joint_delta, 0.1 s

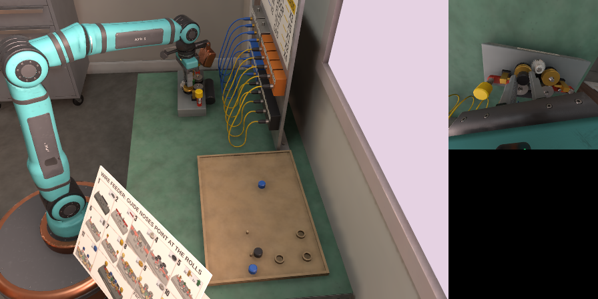R joints -11 0 102 0 78 10, 644 111 101, 0 0 -100, -2 100 0, 25. Base. Camera 192 -1101 1018, 32 63 -71, 90 -44 2

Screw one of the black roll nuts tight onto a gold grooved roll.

R500500499500501835475 B500500500
